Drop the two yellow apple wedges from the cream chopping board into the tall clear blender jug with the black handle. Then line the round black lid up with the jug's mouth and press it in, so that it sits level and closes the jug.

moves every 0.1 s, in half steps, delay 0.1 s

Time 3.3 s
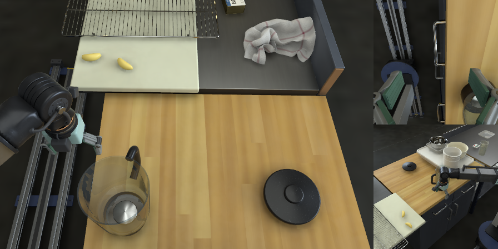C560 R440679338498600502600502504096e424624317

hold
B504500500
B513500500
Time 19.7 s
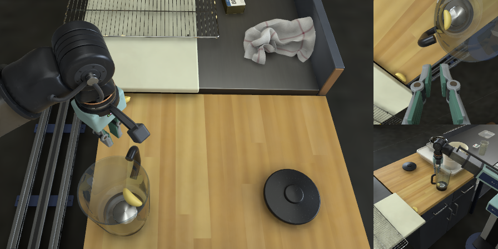C560 R468640330502600501441502419014e446591320

hold
R495512533500502500540
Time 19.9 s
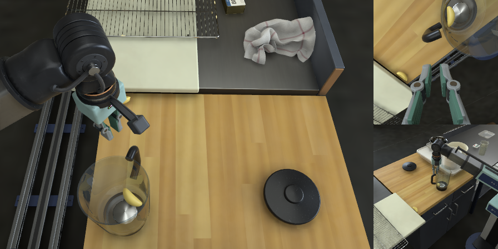C560 R468640329503600501441502419014e446591320

R488526564500508500540
R482542599500524500540
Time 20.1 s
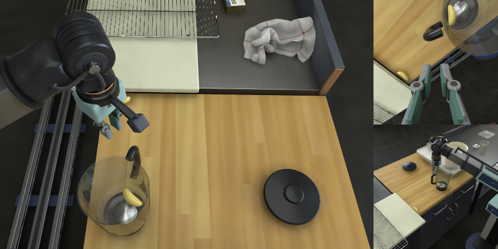C560 R467641333503600501440502420032e445592324

R478554622500540500540
R476564633500556500529
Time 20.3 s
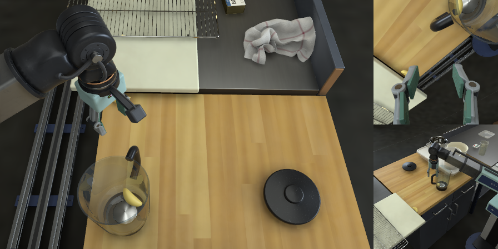C560 R466646343503600500433502426068e444596332

R476572633500566500500
R477578632501572501500
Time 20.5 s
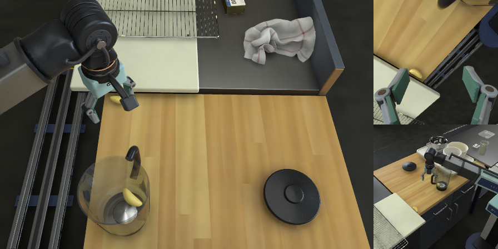C560 R463651354503600500421502439083e443600342

R478584627501572501500
R479590623501574501500
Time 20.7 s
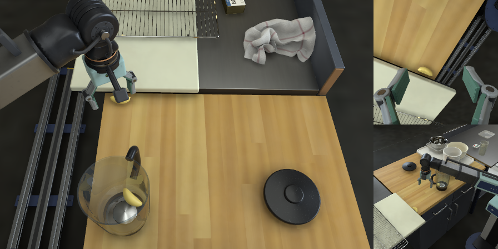C560 R461658364502600499410502457083e442606351

R477596616500572500500
R478600606501562499500
